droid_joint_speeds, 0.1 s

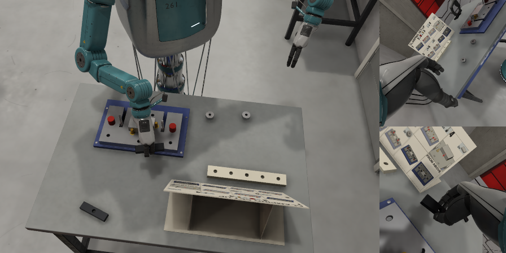R joints 9 25 -16 108 3 -78 40, 457 -289 125, 1 0 -100, 95 -31 1, 23, tips 15 27 124, 21 65 126, 4 66 125. L joints 59 88 -77 111 105 -41 -40, 374 369 234, 1 1 -100, -63 77 0, 83, tips 15 2 125, 21 -95 126, 4 -96 125. Torso joints 492. Base. Camera 1033 -456 1180, -47 27 -84, 44 90 4

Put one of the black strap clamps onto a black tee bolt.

[-0.20, -0.25, -0.15, 0.32, -0.51, -0.34, 0.36, 0.92, 0.000, 0.000, 0.000, 0.000, 0.000, 0.000, 0.000, 0.000, 0.000, 0.00, -0.01, 0.00, -0.02, 0.00, -0.01, 0.00, 0.14, 0.000, 0.000, 0.000, 0.000, 0.000, 0.000, 0.000, 0.000, 0.000, 0.000, 0.000, 0.000, 0.00]
